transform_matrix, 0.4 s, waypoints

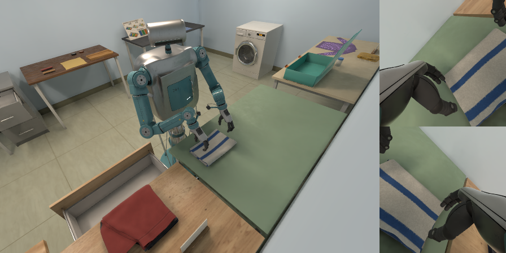R 414 -114 909, -14 0 -99, 99 -3 -14, 64, tips 15 8 124, 21 86 125, 4 86 125. L 419 109 909, -13 1 -99, -99 3 13, 64, tips 15 -7 124, 21 -86 125, 4 -86 125. Base. Camera 963 -638 1745, -58 47 -67, 68 73 -7
right matrix: 0.032 0.990 -0.140 0.414 0.999 -0.032 0.002 -0.114 -0.002 -0.140 -0.990 0.909; gripper: 0.064; thumb: 0.015 0.008 0.124; index: 0.021 0.086 0.125; middle: 0.004 0.086 0.125
left matrix: -0.035 -0.990 -0.134 0.419 -0.999 0.034 0.007 0.109 -0.002 0.134 -0.991 0.909; gripper: 0.064; thumb: 0.015 -0.007 0.124; index: 0.021 -0.086 0.125; middle: 0.004 -0.086 0.125
base: 0.000 0.000 0.000

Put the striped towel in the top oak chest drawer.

right matrix: 0.030 0.984 -0.176 0.492 1.000 -0.030 0.005 -0.117 0.000 -0.176 -0.984 0.892; thumb: 0.015 0.007 0.124
left matrix: -0.035 -0.984 -0.175 0.496 -0.999 0.034 0.011 0.104 -0.005 0.175 -0.985 0.893; gripper: 0.065; index: 0.021 -0.087 0.125
